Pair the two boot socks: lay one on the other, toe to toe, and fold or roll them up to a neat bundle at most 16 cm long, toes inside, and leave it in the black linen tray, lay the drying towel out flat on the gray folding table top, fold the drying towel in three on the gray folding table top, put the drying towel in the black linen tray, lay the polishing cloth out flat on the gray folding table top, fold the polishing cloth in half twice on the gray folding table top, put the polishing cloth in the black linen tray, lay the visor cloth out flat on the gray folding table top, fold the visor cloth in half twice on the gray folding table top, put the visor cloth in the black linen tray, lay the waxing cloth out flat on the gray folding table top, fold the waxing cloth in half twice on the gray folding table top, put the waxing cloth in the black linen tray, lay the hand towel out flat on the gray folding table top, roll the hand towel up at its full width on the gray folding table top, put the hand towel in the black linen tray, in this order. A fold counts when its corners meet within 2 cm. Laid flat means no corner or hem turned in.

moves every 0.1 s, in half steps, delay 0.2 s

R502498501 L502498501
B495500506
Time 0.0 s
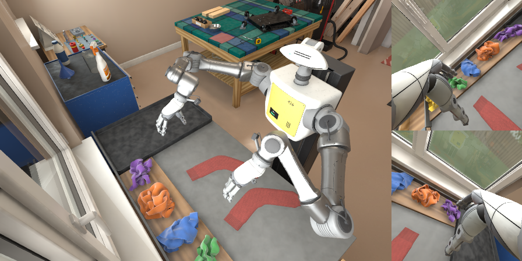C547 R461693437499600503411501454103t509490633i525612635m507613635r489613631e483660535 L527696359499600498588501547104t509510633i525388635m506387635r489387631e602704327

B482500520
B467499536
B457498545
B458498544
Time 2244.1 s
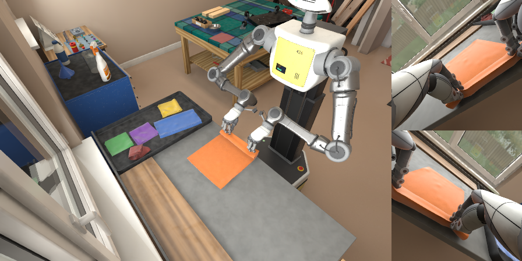C547 R533756487487599493421485441000t516538636i526552635m507554636r489551631e521718587 L560753453487599490579517559002t516463636i526446636m507444636r489449631e657727420

R484492489518500474500t502519494 L486494488517500475500t502481494
R484494489520500475500t502519494 L485496487517500475500t502481494m499506498
R485496490519500477500t502519494e476474468 L485496487518500474500t502481494
R484496489517500475500t502519494 L485496487518500474500t502481494
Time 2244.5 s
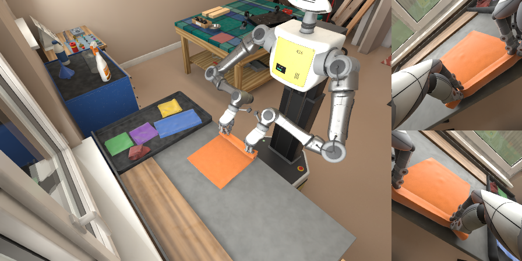C547 R530755485506600507420509440000t516538636i526552635m507554635r489551631e517714581 L557753451505600503580494560002t516463636i526446636m507444636r489449631e649724418

R482498487517500475500t502519494 L484498489517500475500t502480494
R481500489517502475500t502519494 L484500489517500475500t503480494
R481502489519502477500t502519494 L482502487517500475500t503480494
R480504486520500475500t502519494 L481504485517500475500t503480494
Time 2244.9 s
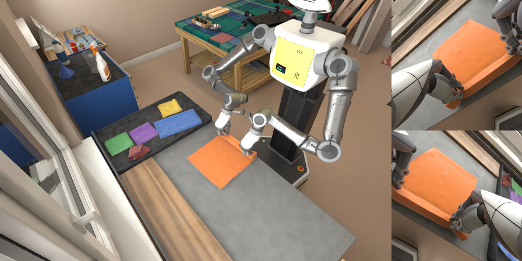C547 R528755483523595520424531443000t516538636i526552635m507554635r489551631e513709575 L554753448523596516577471558001t516464636i526447636m506445636r489449631e641721416

R480506486517500475500t502519494 L481506485517500475500t503480494e454470482
R480506486515500479500t502519494 L481506485516500477500t503480494e455460473
R480510486514500480500t502519494 L483506486514500480500t503480494
R485510490510500485500t502519494 L486508488510500485500t503480494e471476489
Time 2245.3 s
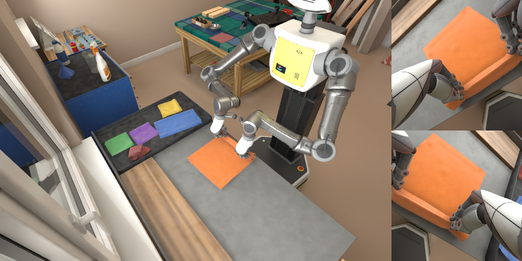C547 R525756480540586533431552449000t516537636i526552635m507554635r489551631e510706568 L550754446541587529569450552001t516464636i526447635m506445636r489449631e632717415

R491508496507500490500t502519494 L491508491507500490500t503480494e478478490
R496502499503500495500t502519494 L496504495t503480494
Rt502519494 Lt503480494
Rt502519494 Lt503480494
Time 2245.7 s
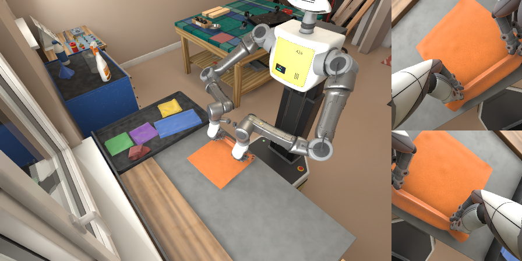C547 R522757478548578539437562453000t516537636i526552635m507554635r489551631e509704562 L547756443549580535564440548001t516463636i526447635m506445636r489449631e625712412

Rt502519494 L503498500500500500500t503480494
Rt502520494 Lt503480494
Rt502519494 Lt503480494
R500500500t502519494 Lt502480494
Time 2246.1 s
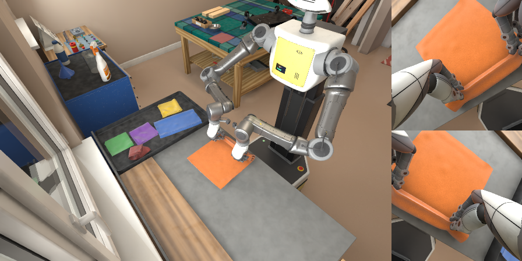C547 R522757478549578539437562453000t516537636i526552635m507554635r489551631e509704562 L547756443549580535564440548001t516463636i526447635m506445636r489449631e625711411

R495498497498500503500t501513496i499499500m500501500r500505501 L497498498498500503500t502487496i499502499m500499499r500495501
R490498493495500507500t500500498i501512502m500513501r500512501 L490498493494500508500t500500498i500487502m501488500r500489500
R489496492491500513500t498490498i501521501m500518500r500523501 L490496490491500513500t499510498i500481501m500482500r500477501
R487494491485500521500t498486499i499522501m500516500r500518500 L490494490486500520500t498513499i500481500m500486499r500483500
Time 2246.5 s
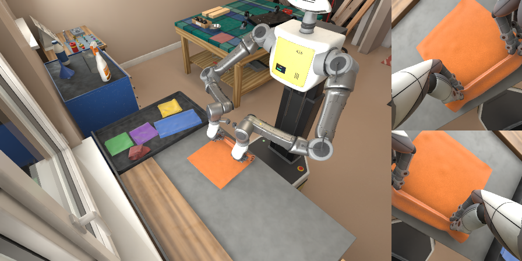C547 R521757478548579538436561453000t516538636i526553635m507555635r489554632e509704561 L546756443548581535565441548002t516463636i526445636m506444636r489446632e625711411

R490492493482500526500i499517499m500512500r500509499 L489492492482500526500i499485499m500488500r500490499
R493492495479500529500i499508498r500506499 L489492495478500528500i499494499m500494500r500494499
R494494498478500531500t500499500 L493496495477500530500
R496498499478500531500i500500499e507512529 L497500498478500531500
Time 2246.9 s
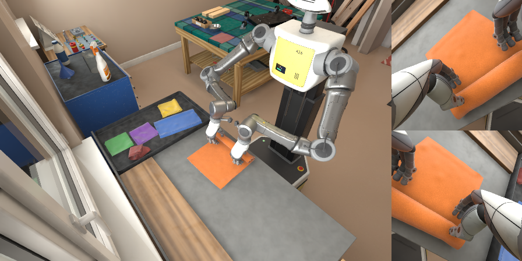C547 R518757475534589529428545447033t514526634i525576637m507574636r489573632e510705564 L543755440535590525572457554033t514474634i525424636m507425635r489428631e628712411

R498500499478500528500r500501500 L500500500479500529500
R502502501479500527500 L502500501480500528500
R503502502487500518500 L502500501487500518500
Le507500497
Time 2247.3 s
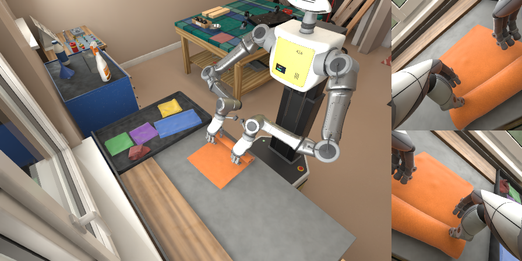C547 R516757474514598513421519442035t514525634i525577635m507576636r489577631e511707570 L542755439515598509579483559035t514475634i525424636m506423636r489423631e634715411

R501500498
hold
hold
hold
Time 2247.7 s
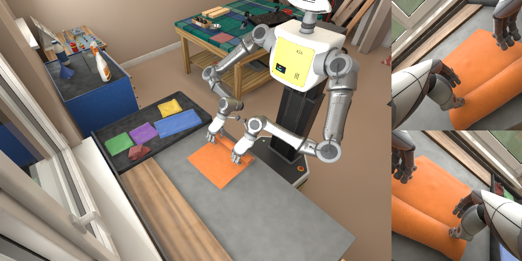C547 R515758474509599510420513441035t514525634i525577635m507576636r489577631e512709573 L542755439510599505579489560035t514475634i525424636m506423636r489423631e637715411

R504490501498500503500 L505490503498500503500
R507484500495500507500 L508482503495500507500
R509482501493500510500 L511478505493500510500
R510482502492500511500 L514480508492500511500
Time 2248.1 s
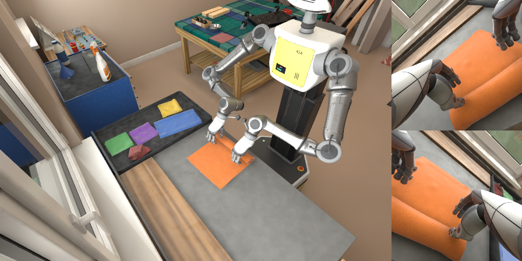C547 R516757473507599509420511441035t514525634i525577635m507576636r489577631e512709572 L542754439508600504580491560035t514475634i525424636m506423636r489423631e637716411

R516486509493500510500 L518490513493500510500
R520494514494500508500 L523498516494500508500
R525500517495500507500 L525500520495500507500
R527500521495500507500e507506517 L527502521495500507500
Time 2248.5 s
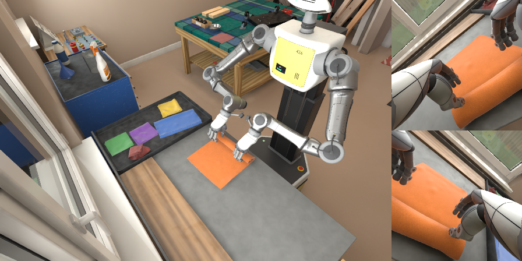C547 R518754474500600503420502441035t514525634i525577635m507576636r489577631e513710574 L545751441501600499580500560035t514475634i525424636m506423636r489423631e640717411

R528502522497500505500 L528502522495500507500
R528504522497500505500 L529504521497500505500e519508504
R529504521495500507500 L528506520497500505500
R526506518495500507500 L525508517494500505500
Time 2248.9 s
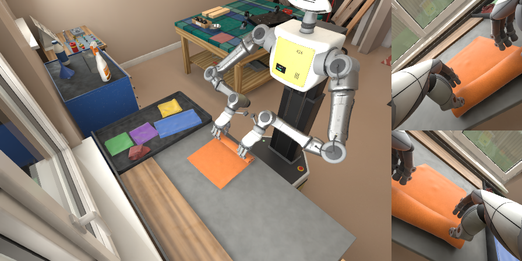C547 R523754478496600500420497441035t514525634i525577635m507576636r489577631e516712578 L550751445496600496580506560035t514475634i525424636m506423636r489423631e645719413

R523512516497500505500 L523514516497500505500
R519520515497500505500 L519518515497500505500
R515524510 L514522512
R511524508 L510522510
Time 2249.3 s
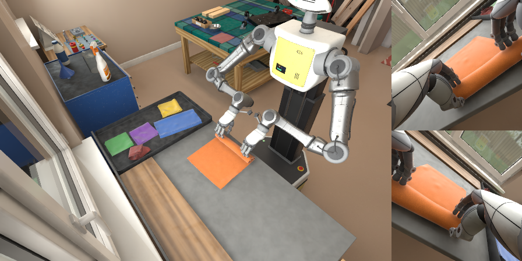C547 R528756482491600497420491441035t514525634i525577635m507576636r489577631e519716582 L555754449492599493579511560035t514475634i525424636m506423636r489423631e650722415

R515516510499500502500 L513514509499500502500
R521506515e508504510 L521504512498500503500
R528502520497500505500 L526502518497500505500
R529500521494500508500i500499500 L526504518494500508500m500501500e520506507
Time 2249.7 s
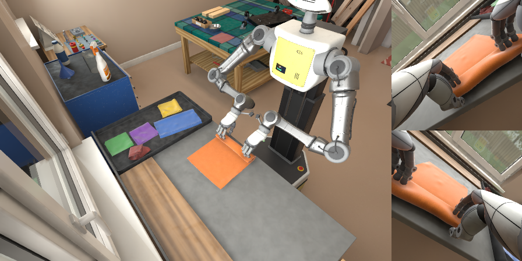C547 R530761484490599496420489441035t514525634i525577635m507577636r489577631e522719584 L557758451490599491579513560035t514475634i525424636m506423636r489423631e653724417

R529504521492500511500m500499499 L526504518492500511500
R528506520490500515500 L525504517490500515500
R525508517486500520500 L520506517487500518500
R521508515484500523500e519512521 L515508513484500523500
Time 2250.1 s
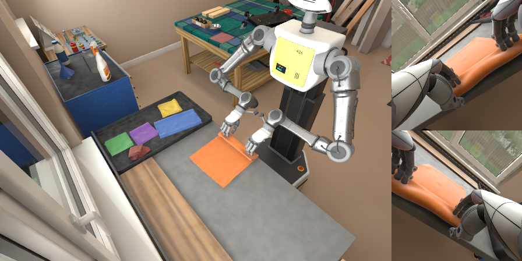C547 R536761488483598491421481442035t514525634i525576635m507576635r489577631e525721588 L563758454483598486578521559035t514475634i525424636m506424636r489423631e658725419

R516508511483500525500 L513508509483500525500
R513510509482500526500 L511510508482500526500m500500499e520506509
R511510508480500525500 L510510507482500526500
R511510508480498525500 L510510507482500526500
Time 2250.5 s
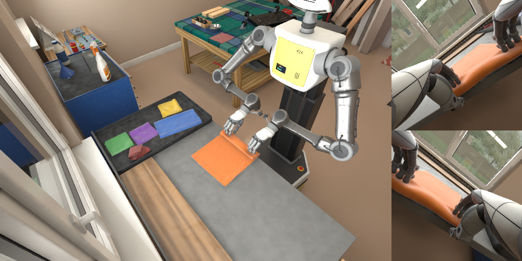C547 R539762490467592479426461445034t514525634i525576635m507576635r489577631e530724592 L565759456468591475573541555035t514475634i525424636m506424636r489423631e664728422

R510510507482500526500 L508510506482500526500
R508510506482500526500 L507510505482500526500
R507510505482500526500e510506497 L507510505482500526500m500500501e500504507
R507508505482500526500 L505510503480500525500
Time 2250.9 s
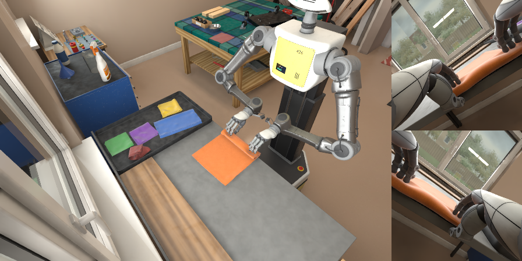C547 R540764491451581467435441452034t514525634i525576635m507576635r489577631e535727595 L567761457452579463563561548035t514475634i525423636m506423635r489423631e668729425

R505506503485500521500 L503508502485500521500i500501499
R503506502488498514500 L503506502490500515500
L503502502494500508500
R502500501499500502500
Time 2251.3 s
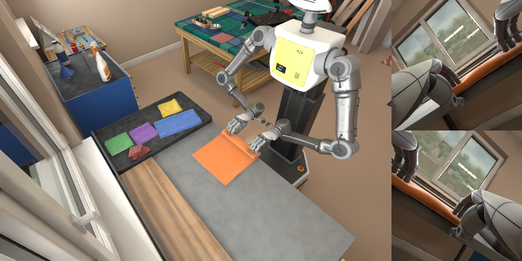C547 R540765491439567458447425460034t514525634i525576635m507576635r489577631e537728594 L567763458440565454552576540035t514475634i525424635m506423636r489423631e668730427

L500500500
hold
Li500501501
hold
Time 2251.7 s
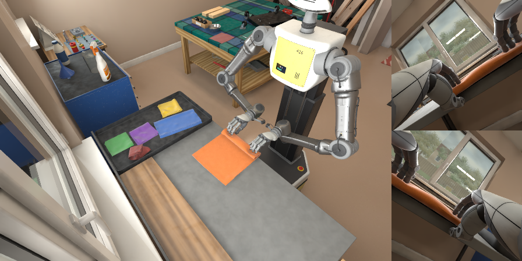C547 R540765491438565456448424461034t514525634i525576635m507576635r489577631e538729594 L567763458438563452550578538035t514475634i525424635m506423636r489423631e667731428

R500500500498500503500 L500500500499502502500
R498504499497500505500 L498502499497502505500m500501499
R498504499497500505500 L497504500497500505500
L497502500
Rm500500501 Li501500500
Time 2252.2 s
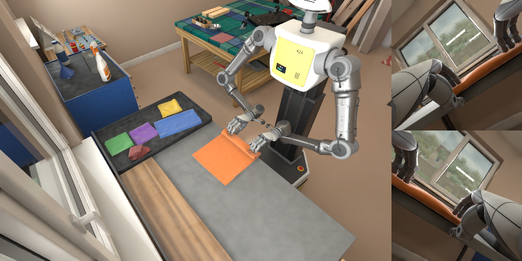C547 R540766491436563456449423462034t514525634i525576635m507576635r489577631e538729594 L567763458437561452549579537035t514475634i525425636m506423636r489423631e667731427

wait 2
Li500499499
R499500502i499500500
hold
R500500500
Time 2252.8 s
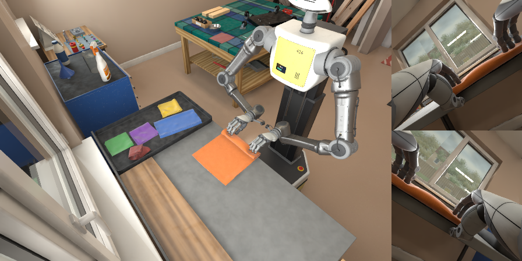C547 R540766491436562455450422463034t514525634i525576635m507576636r489577631e538729594 L567764458437560452548580537035t514475634i526424636m506424635r489423631e667731428

R500500500m499501500 Lm500501501
Li499500501
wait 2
R498498499t501504500i501497500m501496500r500497500 L498498499t501496500i500502500m500504500r500503500
R497498498t501505500i501495500m501495500r500495500 L498498496t501494500i500506500m500506500r500505500
R497496498t501505500m501494500r500495500 L498496496i500506500m500506500
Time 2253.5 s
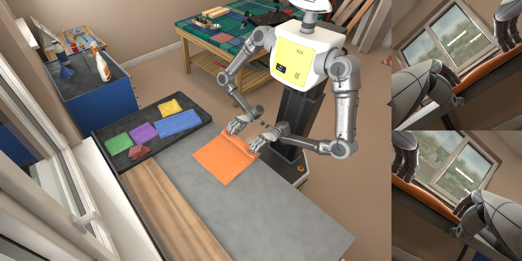C547 R539766491436562455450422463035t514525634i524576635m506577636r489577631e538729594 L567764458437560452548580536035t514475634i525423636m506424636r489423631e667731428

R498496499t501505500i500495500m500494500r500495500 L500494497t501495500i500506500m500506500r500505500
R500494500501500498500t501504500i500495500m500494500r500495500 L500494500501500498500t501496500i500507499m500507499r500505500
R502492501502500497500t501504500i500495500m500494500r500495500 L500492500502500497500t501496500i500507499m500507499r500505500
R502490501502500497500t501504500i500494500m500493499r500494500 L502490501502500497500t501496500i500507500m500507499r500505500
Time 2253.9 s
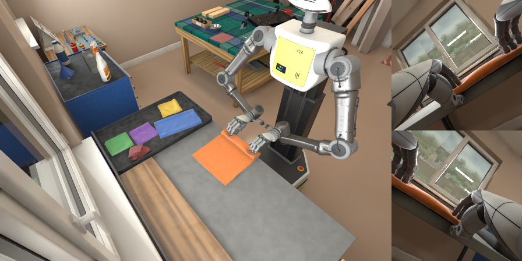C547 R539766490436562455450422463024t515531634i525572635m507571636r489572631e537729593 L566763457437560452548580536023t515469634i525429636m507430636r489428631e667731427

R503488502502500497500t501504500i500494500m500493499r500494500 L503488502502500497500t501495500m500506500r500505500
R503488502503500495500t501505500i499494500m500493499r500494500 L503488502503500495500t501494500i500506500m500506500r500505500
R504490501505500493500t501505500i499493500m500494500r500494500 L503488502505500493500t501493499i500508499m500507499r500505500
R502490501506500492500t501506499i499492499m500493499r500494499e491494499 L502490501506500492500t501494499i500508499m500508498r500505500
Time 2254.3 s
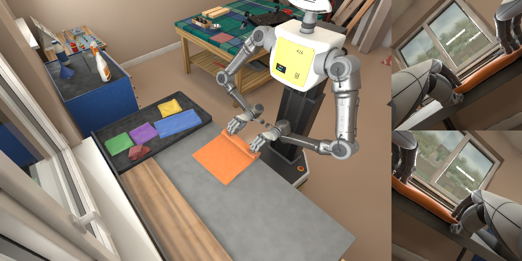C547 R539764490437564456448424462014t516535635i525566636m507565636r489565632e537728594 L566761457438563453550578538015t516466635i525434636m507436636r489434631e667730427

R500490500506500492500t501507499i500491499m499492499r500494499 L502492501505500493500t501496499i499509499m500508498r500506500
R500494500505500493500t501504499i500491499m499491498r500494499 L500494500503500495500i499509499m500503499r500506500
R500496500i500491498m499496498r500495500 L500494500503500495500t502489497i499505498m499504498r500507500
R500496503501500498500t501507498i499494498m500495497r500495500 Lt502483496i498507497m499505498r500506499
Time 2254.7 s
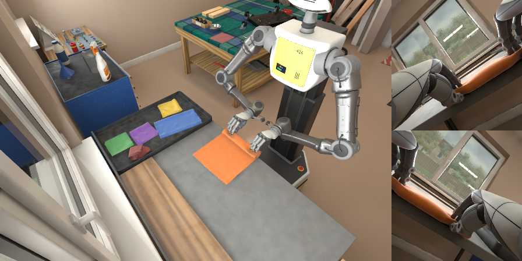C547 R539762490441570459444428458009t516535635i525561637m507561637r489559631e536727595 L566759457442568455554574541012t515467636i526439637m507440637r489440632e668730426

Rt502513497i498494497m500495497r500496500 Lt503479494i498508496m499507497r500505499
Rt502517496i497492497m500494498 Lt502480495
Rt502519495i497490497 Lt502481495
Rt502518495m499493497 Lt502481495
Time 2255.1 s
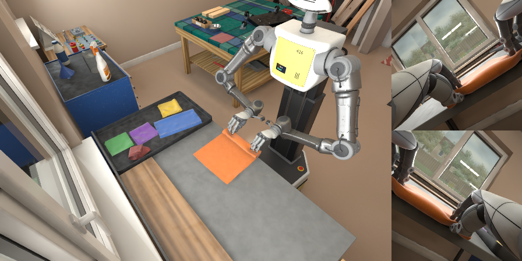C547 R539762491442571460443430457008t516534635i526558636m507559636r489554632e535727595 L566759457443570456556572542009t516467636i525441636m506441636r489447632e668730426

Rt502518495i498490496 Lt502481495
R500500500t502518495i498490496 Lt502481495
R498496499503500495500t502518495m500493497 L498494499503500495500t502481495
R497490498508500489500t502518495 L497488498508498489500t502481495e493496493
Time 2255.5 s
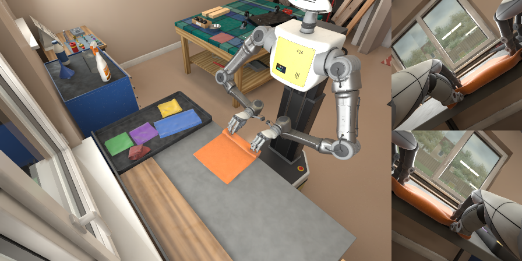C547 R539762491442571460443430457006t516535636i525557637m506558637r489553632e535727595 L566759457443570456556572542009t516466636i525442636m506441636r489447632e668730426

R493484495513500482500t502518495 L495484497513498482500t502481494
R492480494516500477500t502518495 L493480495518500478500t502481494i498509497
R490480493517500475500t502518495 L493480493519500477500t502481494
R489482492517500475500t502518495e478488487 L491480491517500475500t502481494
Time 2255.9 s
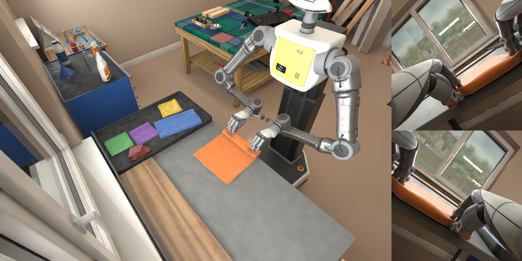C547 R538760490448577464438437454006t516536636i525558636m507558637r489553632e534726595 L565757456449576460561565546008t516466636i525442636m506441636r489448632e667729425

R488484489520500475500t502518494m500493497 L489484492517500475500t502481495e473494486
R487486491520500475500t502518494 L489486492517498475500t502481495
R486486488517500475500t502518494 L490488490518498474500t502481495
R486488488517500475500t502519495 L490490490518500474500t502481494
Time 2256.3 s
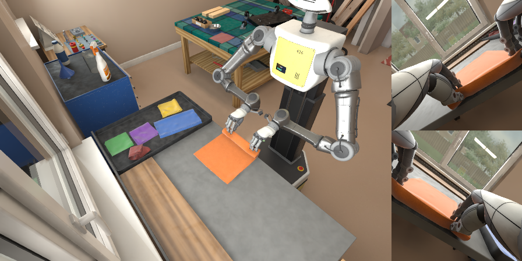C547 R537758489463590475428456446005t516535636i525557636m507557636r489552632e530724593 L563754455463589472571546554008t516466636i525442636m506441636r489448631e664728422

R486488488520498475500t502519495e471480472 L488490489517500475500t502480494m500506498e464486485
R485490487520498475500t502519495 L486490488517498475500t502480494
R482492487519500477500t502519495 L485492487518498474500t502481494
R482492487517500475500t502519494i498490497 L485494487518500474500t502481494
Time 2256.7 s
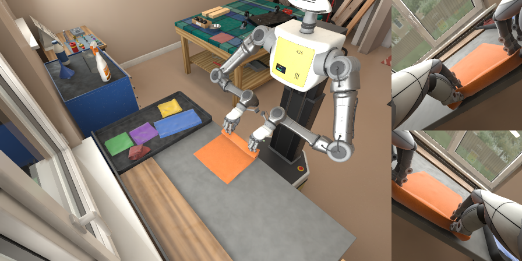C547 R534756486481597488422478441005t516535636i525556636m507557636r489552632e525721588 L561753453481597484577525559007t516466636i525443636m506442636r489448631e658726420

R483492486517500475500t502519494e470476467 L486494488517500475500t502481494
R485494487520500475500t502519494m499494498 L485494490519498477500t502480494
R485496487520498475500t502519494 L486496488520498475500t502481494e460484487
R485496487518498474500t503520494m499494498 L486496488518500474500t502481494
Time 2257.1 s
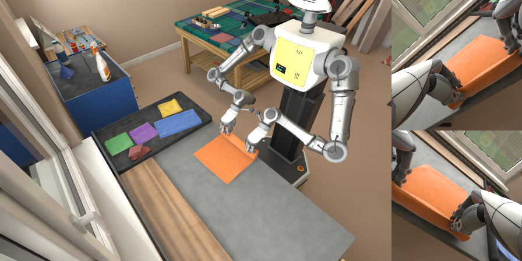C547 R531755484499600502420500439004t516535636i525555636m507557636r489552631e520717582 L558752450499600498579502561007t516466636i525443636m507442636r489448631e650724417

R485498487519500477500t503520494 L486496488517500475500t502481494
R485498487519500477500t503520494 L486496488517500475500t502481494
R481498485517498475500t503520494 L483498486519500477500t502481495
R478500482518498474500t503520494 L481502485520498475500t502481495
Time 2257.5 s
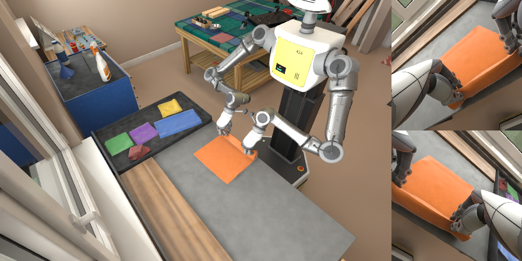C547 R529754482517597516423523441004t516535636i525554636m506556636r489552631e515713575 L555752448518598512577479560007t516466636i525443636m507442636r489448631e642721415

R478504482520500475500t503520494 L481504485520498475500t502481495
R478504482519500477500t503520494 L481506485517500475500t502481494e457470485
R480506483515500479500t503520494 L481506485515500479500t502481494e459456471
R481508485513500482500t503520494 L483508486514498483500t502481494e463456472
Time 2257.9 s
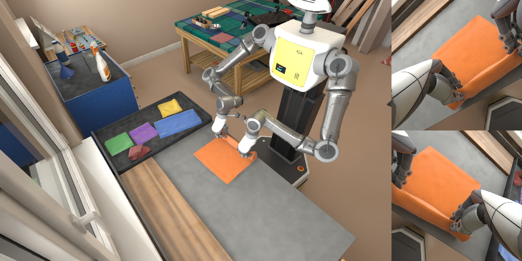C547 R525754479534589530430546445004t516535636i525554636m506555636r489552631e512709566 L552752445535590526570456556006t516465636i525444636m507442636r489448631e634718415

R485508487509498487500t503520494 L486508488511498488500t502481495e472466481
R489506492506498492500t503520494 L491506491507500493500t502481495e479476488
R495502497502500497500t503520494 L496502495502500497500t502481495
Rt503520494 L500500500t502481494i499508497
